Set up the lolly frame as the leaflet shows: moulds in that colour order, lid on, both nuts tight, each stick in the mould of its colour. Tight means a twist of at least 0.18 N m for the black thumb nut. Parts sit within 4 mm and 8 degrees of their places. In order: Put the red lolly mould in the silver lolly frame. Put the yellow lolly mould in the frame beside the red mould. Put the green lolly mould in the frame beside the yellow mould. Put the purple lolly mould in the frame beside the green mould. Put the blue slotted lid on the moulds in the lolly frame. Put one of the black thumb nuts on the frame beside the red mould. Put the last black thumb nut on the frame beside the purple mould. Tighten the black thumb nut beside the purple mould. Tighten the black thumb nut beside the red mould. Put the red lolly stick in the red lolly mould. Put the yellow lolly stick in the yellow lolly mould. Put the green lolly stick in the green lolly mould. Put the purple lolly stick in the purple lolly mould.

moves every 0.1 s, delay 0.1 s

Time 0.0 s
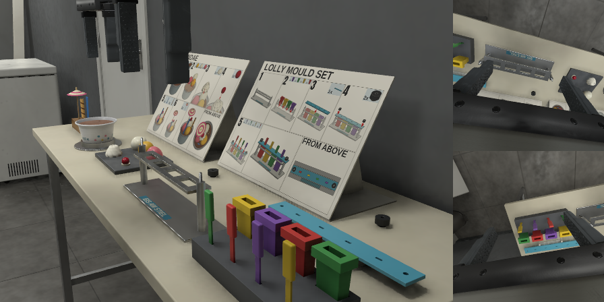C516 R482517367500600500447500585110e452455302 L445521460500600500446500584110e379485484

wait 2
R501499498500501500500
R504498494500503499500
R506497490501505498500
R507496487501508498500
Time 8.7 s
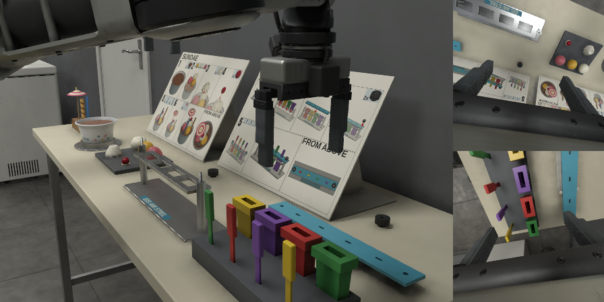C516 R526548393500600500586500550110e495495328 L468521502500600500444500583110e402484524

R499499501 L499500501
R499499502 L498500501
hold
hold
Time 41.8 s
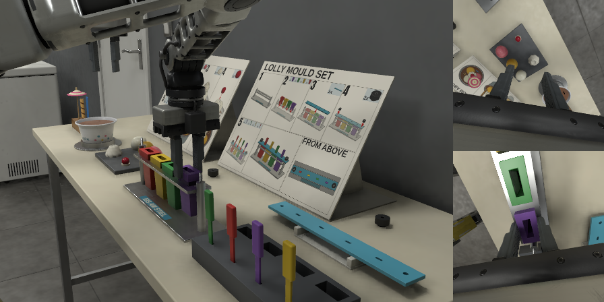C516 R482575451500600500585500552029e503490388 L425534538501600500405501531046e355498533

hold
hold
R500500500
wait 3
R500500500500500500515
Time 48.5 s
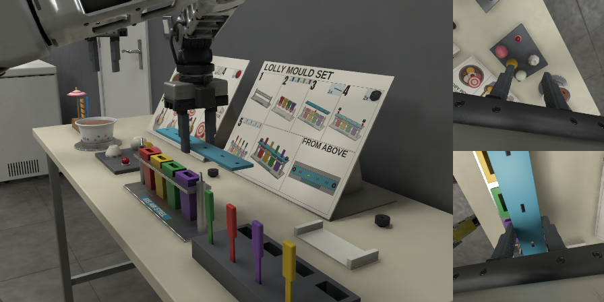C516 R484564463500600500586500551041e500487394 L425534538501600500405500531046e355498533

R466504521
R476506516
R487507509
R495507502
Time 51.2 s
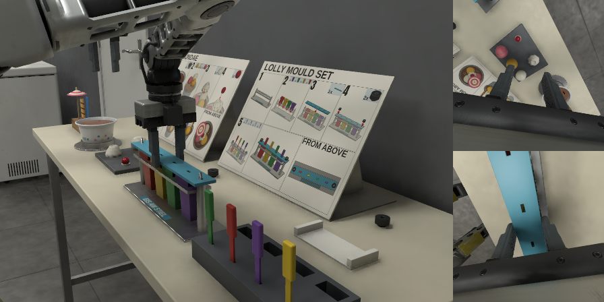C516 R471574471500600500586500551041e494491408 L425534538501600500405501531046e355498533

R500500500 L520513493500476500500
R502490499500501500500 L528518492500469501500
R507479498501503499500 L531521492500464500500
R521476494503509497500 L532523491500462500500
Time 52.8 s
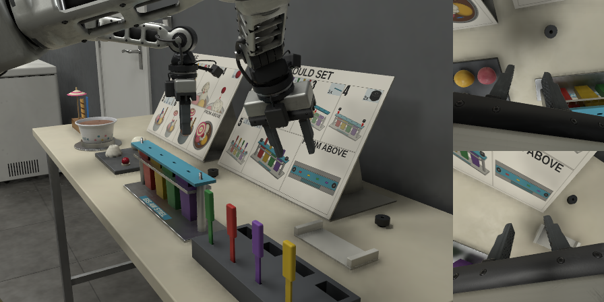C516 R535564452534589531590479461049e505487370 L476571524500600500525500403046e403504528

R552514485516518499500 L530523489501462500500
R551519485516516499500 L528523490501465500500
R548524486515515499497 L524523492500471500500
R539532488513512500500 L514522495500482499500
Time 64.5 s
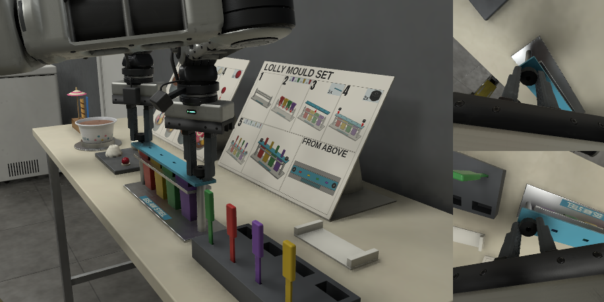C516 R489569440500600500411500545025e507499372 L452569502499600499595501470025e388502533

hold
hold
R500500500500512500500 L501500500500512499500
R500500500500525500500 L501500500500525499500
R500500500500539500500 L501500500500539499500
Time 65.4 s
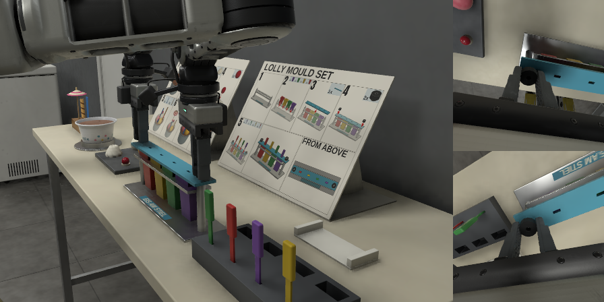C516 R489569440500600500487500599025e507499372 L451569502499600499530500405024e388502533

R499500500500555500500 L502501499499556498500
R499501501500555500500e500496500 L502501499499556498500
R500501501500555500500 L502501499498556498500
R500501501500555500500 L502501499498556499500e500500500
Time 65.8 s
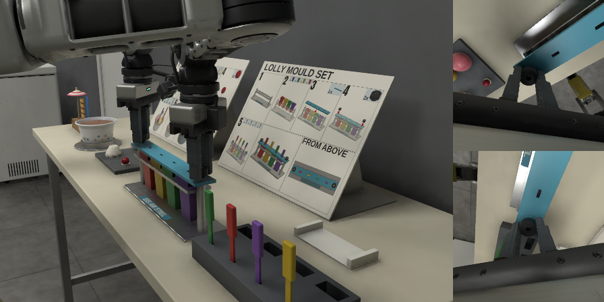C516 R489569440500600500557500582025e507498372 L452569502499600500459499409024e388502534

R500501501500555500500 L502501498499556499500
R500501501500555500500 L502501498498556499500
R500500501501555500500 L501501498498556499500
R500500501501555500500e499496501 L501501498499556499500e500498500
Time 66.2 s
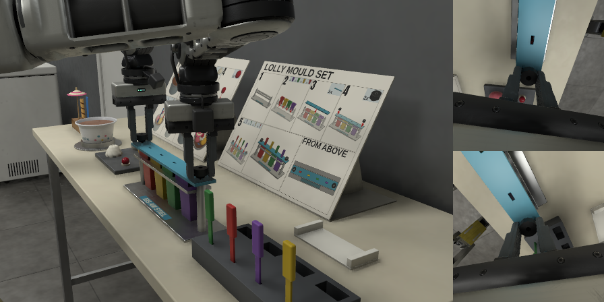C516 R489569440500600499599500513025e507498372 L452569502500600500405499469024e388503534

R501500501500555500500 L501501498499556499500
R501500502500555499500 L501501498499556499500
R501500502500555499500 L501501498499556499500
R502500501500555499500 L500501498499556499500
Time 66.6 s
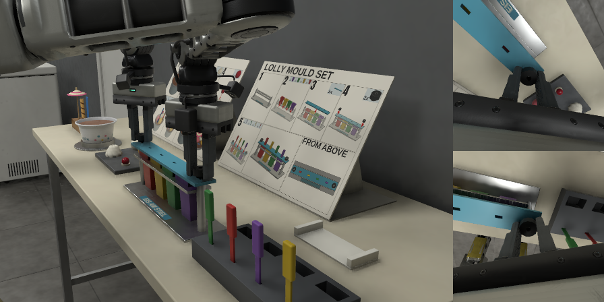C516 R489569440500600499570500428025e507497372 L452570502500600500419500559024e388503534

R502500501500555499500e499496501 L500501498499556499500e501499501
R502500501500555499500 L500501498499555499500
R502500501500556499500 L500501498499552499500
R502500501500556499500 L500501499499533500500
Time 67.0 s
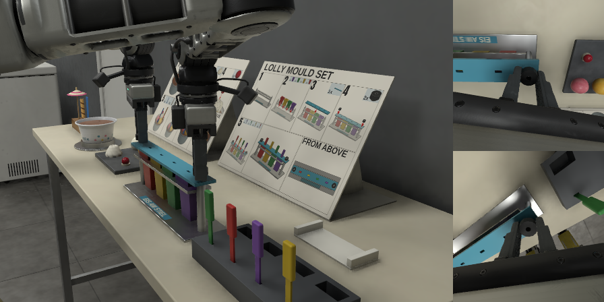C516 R489570440499600500504500400025e507496373 L452570502500600500478500598024e388502534

R502500501500553499500e499495502 L500501499499512500500
R502500500500542499500
R501500500500530500500
R501500500500516500500
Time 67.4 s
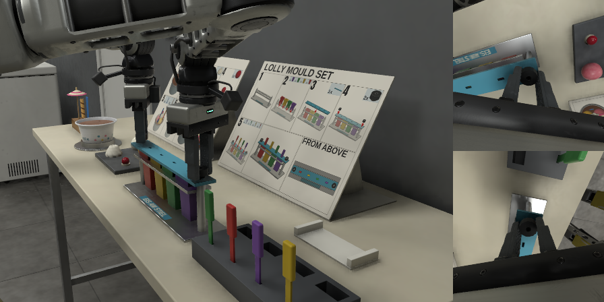C516 R489570440500600500435500424025e506495373 L452570502500600500497500600024e388503534

hold
hold
R501500500500489500514 L500501499499489500514
R501500500500475500512 L500501499499475500513
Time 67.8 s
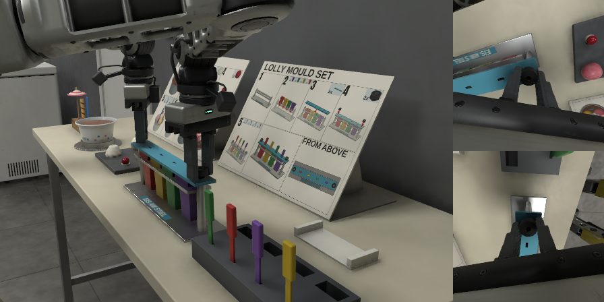C516 R489570440500600500433500425030e506495373 L452570502500600500495500600024e388503534

R501500500500461500500 L500500499499461500500e499498500
R500500500500451500500 L500499500500450500500
R500500500500447500500 L500500501500446500500
R500501500500445500500e500500501 L500501500500446500500
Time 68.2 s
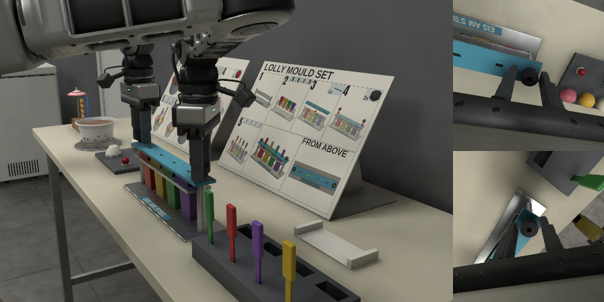C516 R489569440500600500490500401037e507496373 L452570502500600499437500578037e388503534

R500501499500445500500 L500500500500445501500
R499500500500445500500 L500500500500445501500e500497500
R499500500500445500500 L500500500500445500500
R500500500500445500500 L500499500500445500500
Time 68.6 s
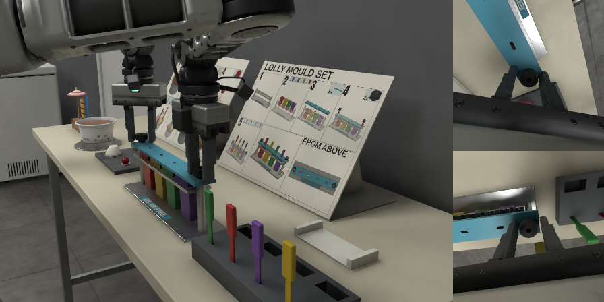C516 R489570440500600500574500433037e507497373 L452570502500600499400500496037e388502533

R500500500500445500500e500499501 L500499500500445500500
R500500500500445500500 L500500500500445500500
R500500500500445500500 L500501500500445501500
R500500500500446500500 L500501500500445501500
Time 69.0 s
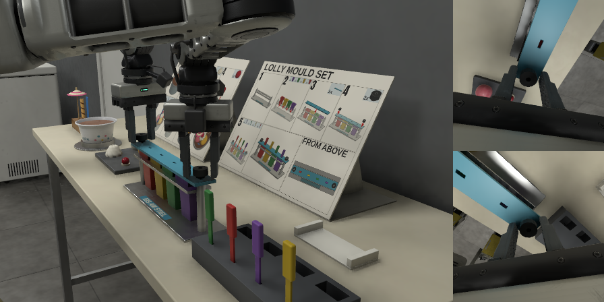C516 R489570440500600499600500510037e507497372 L452570502500600499436499423037e388503534

R500500500500445501500 L500500500501446500500e500499500
R500500500500445501500 L500500500501446500500
R500500500500445500500e500499500 L500500500500445500500e500497500
R500500500500445500500 L500500500500445500500
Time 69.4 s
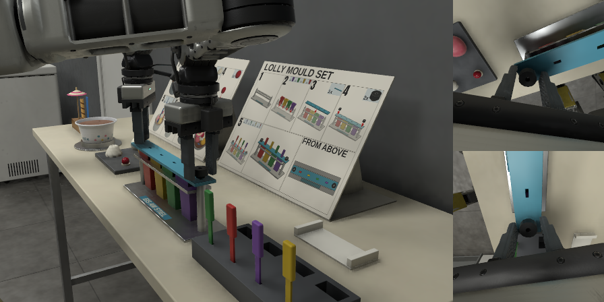C516 R489570440500600500560500580037e507498372 L452570502500600500513500401037e388502533

R500500500500445500500 L500500500500445500500
R500500500500446500500 L500500500500445500500
R500500500500445500500 L500500500500445500500
R500500500500445500500e500499500 L500500500500445500500e501497499
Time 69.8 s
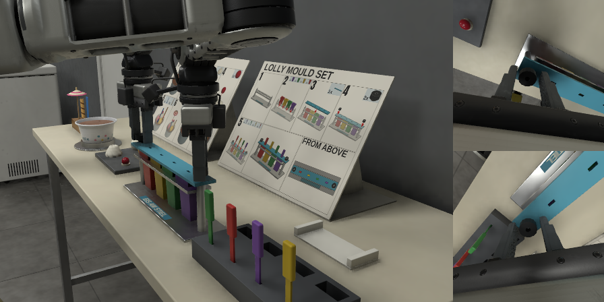C516 R489570440500600500481500598037e507499372 L452570502500600500582500443037e388503534

R500500500500445500500 L500500500500445500500
R500500500500451500463 L500500500500451500463
R500500500500480500500 L499501500500480501500
R500500500500513500500 L500500500500513501500
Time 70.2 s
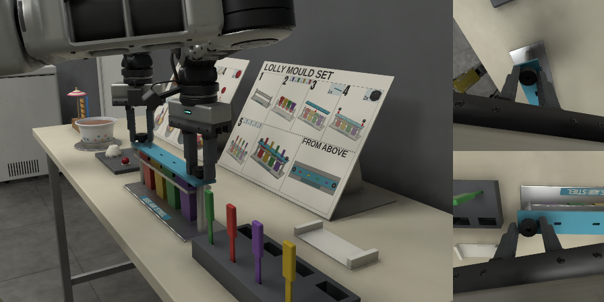C516 R489570440500600500428500570025e507499372 L452570502500600500600500501024e388502534

R500500500500537500500e500498500 L501500500500537500500
R500500500500550500500 L501500500500550500500
R500501500500554500500 L501500500500555500500
R500501500500555500500e500497501 L501500500500555500500e501498499
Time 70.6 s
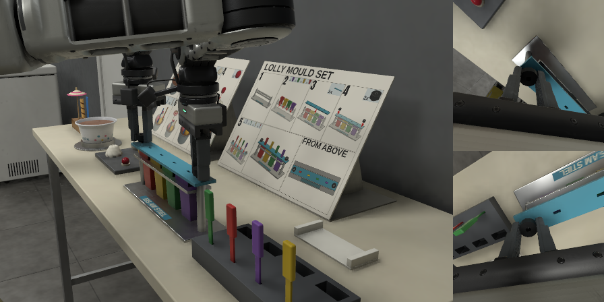C516 R489570440500600500477500597025e507499372 L452570502500600500585500447024e388502534

R500501500500555500500 L501500500500555500500
R500500501500555500500 L501500500500556500500
R500500501500555500500 L501500499500556500500
R500500501500555500500e500497501 L501500499500556500500e501498499
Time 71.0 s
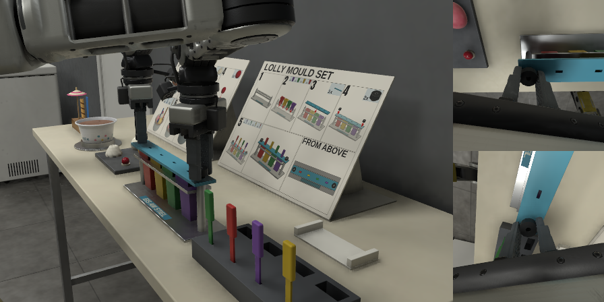C516 R489570440500600500557500582025e507498372 L452570502500600500518500402024e388502534

R500500501500555500500 L501500499500556500500
R500500501500555500500 L502500499500555500500
R500500501500555500500 L502500499500555500500
R500500501500555500500e500498500 L502500499500556500500
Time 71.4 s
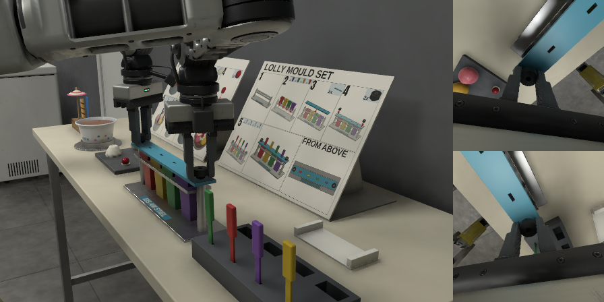C516 R489570440500600499599500514025e507498372 L452570502500600500440500420024e388502534

R500500501501555500500 L502500498500556500500
R501500501500555499500 L501500498500556500500e502497499
R501500501500555500500e499496503 L501501498500556500500
R501500501500555499500 L501501498500556501500
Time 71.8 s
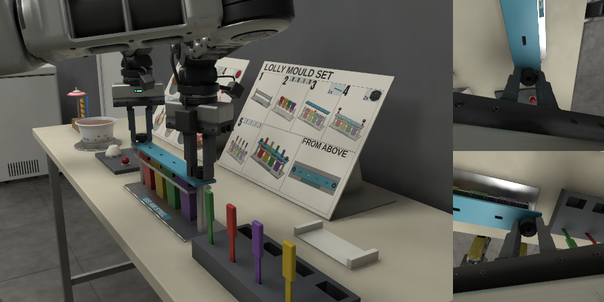C516 R489570440500600499577500436025e507497372 L452570502500600500400500492024e388502534

R501500501500555499500 L501501498500555501500
R501500501501555499500 L501501499500555501500
R501500500500555499500 L501501499500556501500
R501500500500555500500e499495501 L500501499500556501500
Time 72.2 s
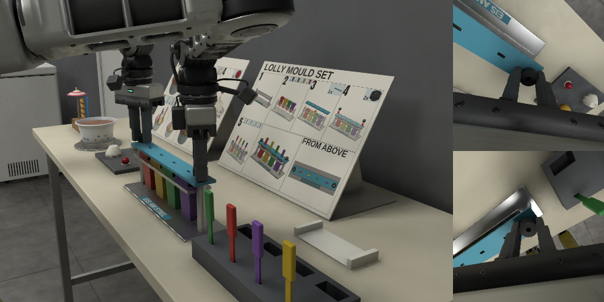C516 R489570440500600500504500400025e507496373 L452570502500600500427500568024e388502534

R501500500500555500500 L500501499500556501500
R501500500500551500500 L500501499500552501500e501499500
R501500500500531500500 L500501499500532500500
R501500500500511500500 L500501499500511500500
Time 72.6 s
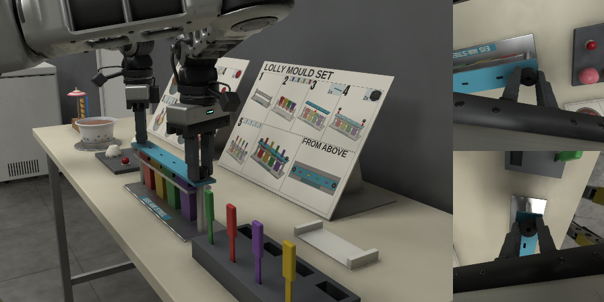C516 R489570440500600500434500425025e506495373 L452570502500600500495500600024e388503534

hold
hold
R501500500500488499514 L500501499500488500515
R500500500500475499512 L500501499500475500513
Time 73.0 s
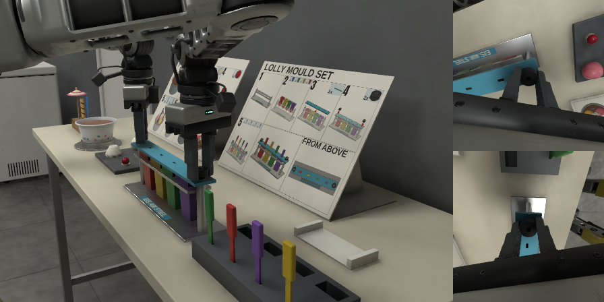C516 R489570440500600500433500426025e506495373 L452570502500600500497500600024e388503534

R500500500500461500500 L500500500500461500500
R500500500500450501500 L500500500500451500500e502497499
R501500500500446500500 L500500500500446500500
R500501500500445500500 L500499500500445500500
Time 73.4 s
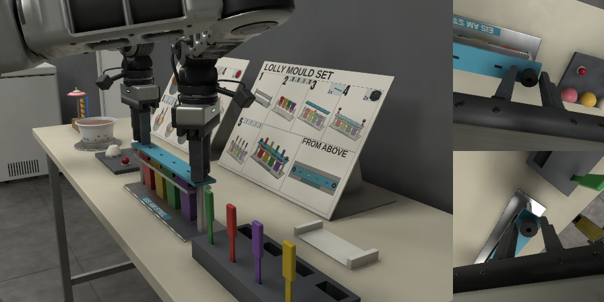C516 R489570440500600500489500401037e507496373 L452570502500600500439500579037e388502534

R500500500500445500500 L500500500500445500500
R500500500500445500500e500500500 L500500500500445500500
R500500500500445500500 L500500500500445500500
R500500500500445500500 L500500500500445500500e500497500
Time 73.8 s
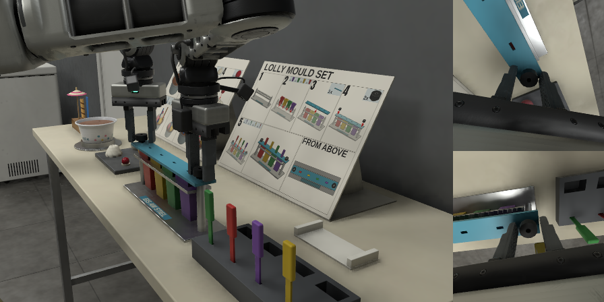C516 R489570440500600500567500425037e507497372 L452570502500600500400500508037e388503534

R500500500500445500500 L500500500500445500500
R500500500500445500500 L500500500500445500500
R499500500500445500500 L500500500500445500500
R499500500500446500500e500500500 L500500501500445500500
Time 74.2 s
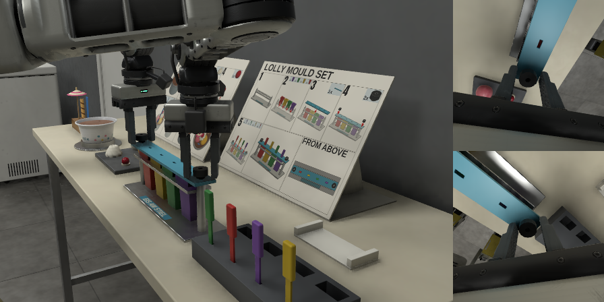C516 R489570440500600500600500509037e507498372 L452570502500600500435500424037e388503533

R500500500500446500500 L500500500500445500500
R500500501500445500500 L500500500500445500500e499496500
R500500501500445500500e500500500 L500500500501446500500
R500500500499445500500 L500500500501446500500
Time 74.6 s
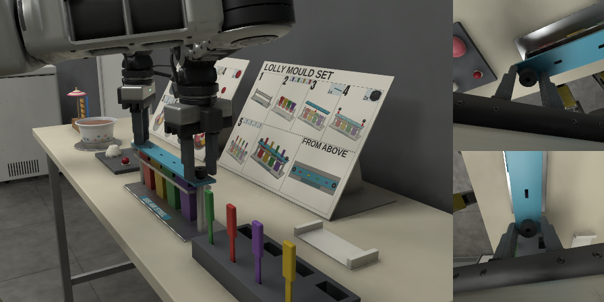C516 R489570440500600500568500573037e507499372 L452570502500600500502500400037e388502533

R500500500499445500500 L500500500500445500500
R500501500500445501500 L500500500500445500500
R501500500500445501500 L500500500500445500500
R500500500500445500500e500499500 L500500500500445500500
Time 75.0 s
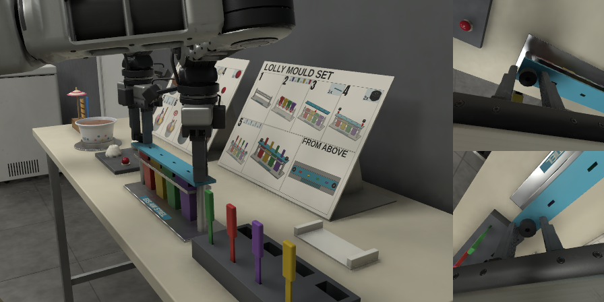C516 R489570440500600500482500598037e507499372 L452570502500600500581500442037e388502533

R500500500500445500500 L500500500500445500500
R500500500500451500463 L500500499500451500463
R500500499500480500500 L500500499500480500500
R500500500500513500500 L500500500500513500500
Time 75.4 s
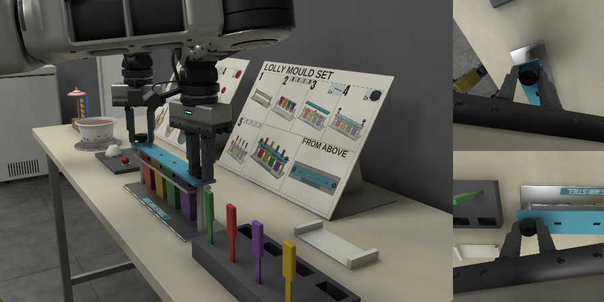C516 R489570440500600500428500570024e507500372 L452570502500600500600500499024e388503534

R500500500500537500500 L501500500500537500500e500496500
R500500500500550500500e500497500 L501500500500549500500
R499500500500554500500 L501500500500554500500
R499500500500555500500 L502500500500556499500
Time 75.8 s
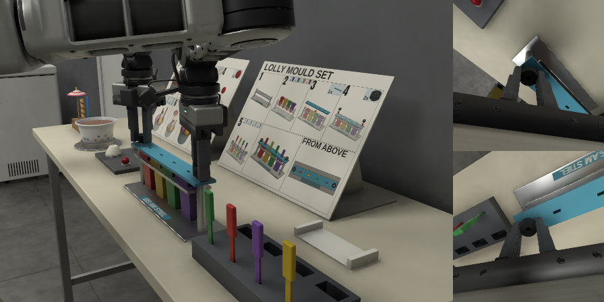C516 R489570440500600500477500597024e507499372 L452570502499600500584500446024e389502533

R499500501500555500500e499496503 L502500500500556499500
R499500501500555500500 L502500500500555500500
R499500501500555500500 L502500500500555500500
R499500501500555500500 L503500499499556499500
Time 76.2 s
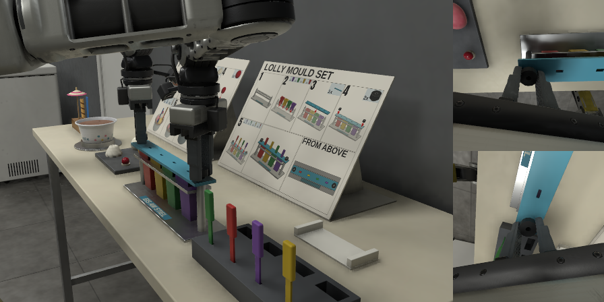C516 R489570440500600500557500582024e507498372 L451570502499600500517501401024e388502533

R499500501500555500500 L503500499499556499500e500498500
R500500502500555500500 L503500499499556500500
R500500502500555500500 L502500498499555500500
R500500502500555500500e499495503 L502500498499555500500
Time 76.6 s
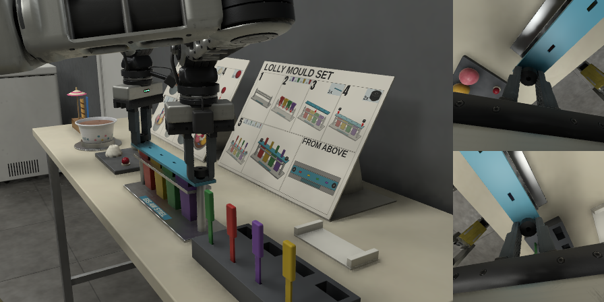C516 R489570439500600500599500513024e507498372 L451570502499600501438500421024e388502533

R501501502500555500500 L502500498499556500500
R501501502500555500500 L502500498499556500500e500497500
R501501502500555500500 L501500497499556500500
R502501502500555499500 L501501497499556501500
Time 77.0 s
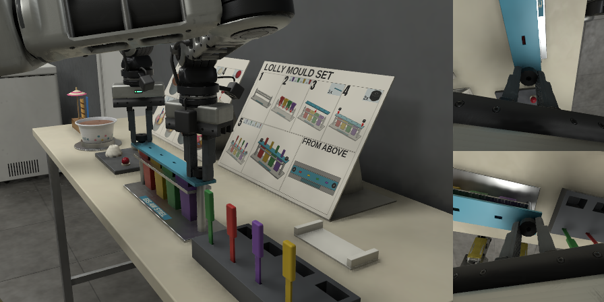C516 R489570440500600500576500435024e507497372 L452570503500600501400500493024e388502533

R502501501500555499500 L501501497499556501500
R502501501500555499500 L500501498499555501500
R502501501500555499500e500496502 L500501498499555501500e501498499
R502501501500555499500 L499501498500556501500
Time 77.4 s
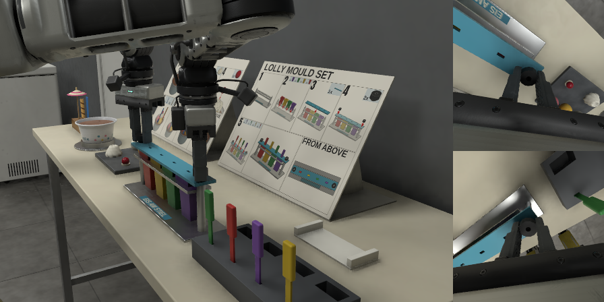C516 R488570440500600500504500400024e507497372 L452570502500600500428500569024e388503534

R502501500500554499500 L499501498500556501500
R502501500500550500500 L500501498500552501500
R501501500499531500500 L499501498500532501500
R501501500499511500500 L499501499500511501500
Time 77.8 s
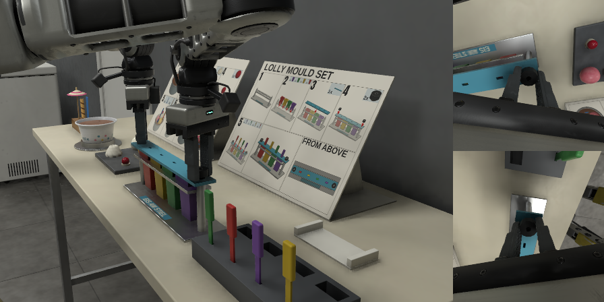C516 R489570440500600500435500424024e507496373 L452570502500600500496500600024e388503534

hold
hold
R501500500500488500515 L499501499500489501514
R501500500500475500513e500499500 L499501499500475500513
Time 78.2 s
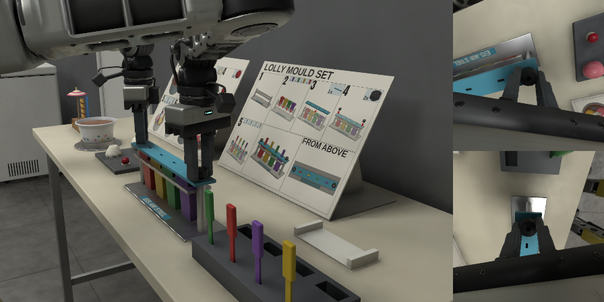C516 R489570440500600500433500426024e507496373 L452570502500600500498500600029e388503534

R501500500499461500500 L500500499500461500500
R500500500499451500500 L500500500500451500500e500497500
R500500500500446500500 L500500500500446500500
R500500500500445500500e500500500 L500499500500445500500
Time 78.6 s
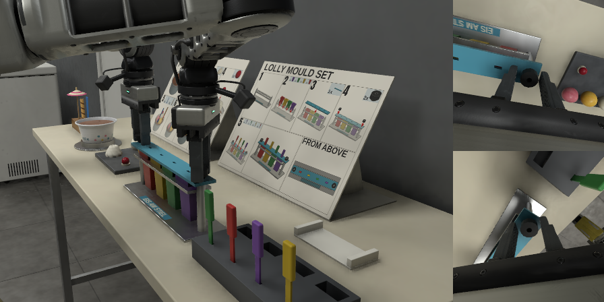C516 R489570440500600500500500400037e507497373 L452570502500600500432500573037e388502533

R500500500500445500500 L499500500500445500500
R500500500500445500500 L500500500500445500500
R500500499500445500500 L500500500500445500500e500499500
R500500500500445500500 L500500500500445500500
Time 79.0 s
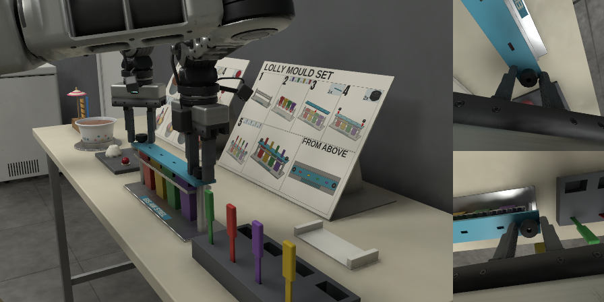C516 R489570440500600500567500426037e507497373 L452570502500600500400500509037e388503534

R500500500500446500500e500499500 L500500500500446500500
R500500500500446500500 L500500500500446500500
R500500500500445500500 L501500500500445499500
R500501500500445501500 L501500500500445499500e499498500
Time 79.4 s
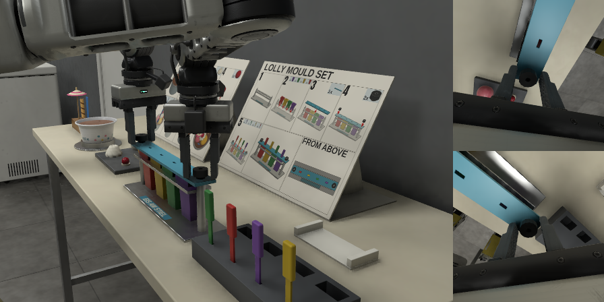C516 R489570440500600500600500509037e507498372 L452570502500600500433500425037e388503534

R500500500500445501500e500500499 L500500500500445500500
R501500500500445500500 L500500500500445500500
R500500501500445500500 L500500500500445500500
R500501500500445500500 L499500500500445500500
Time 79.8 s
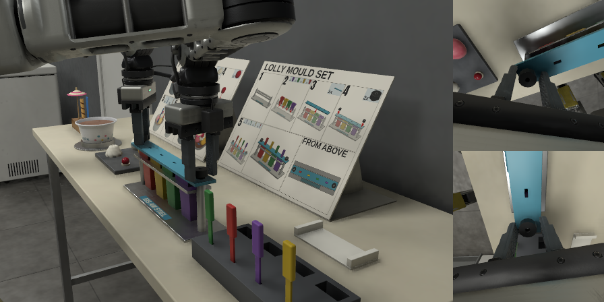C516 R489570440500600500560500580037e507499372 L452570502500600500510500401037e388502533

R500500500500445500500 L500500500500445500500
R500500500500445500500e500499500 L500500500500445500500
R500500500500445500500 L500500500500445500500
R500500500500445500500 L500500500500445500500e500499500
